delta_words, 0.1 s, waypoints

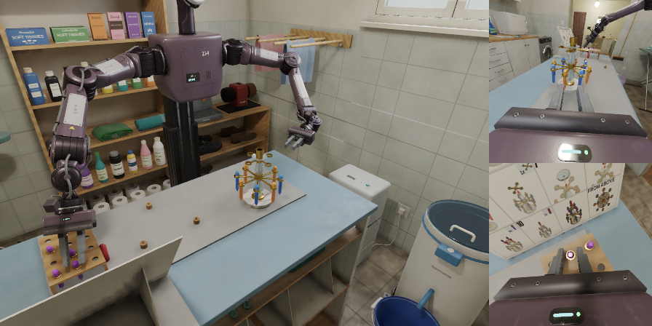R -428 587 529, 15 82 -55, -97 0 -26, 24. L 200 546 1117, -59 17 -79, -80 0 60, 25. Base. Camera 1521, 1 49 87, 100 -1 0

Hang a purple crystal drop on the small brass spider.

R down 3 tipaway 0 L away 1 ccw 1 B500499500
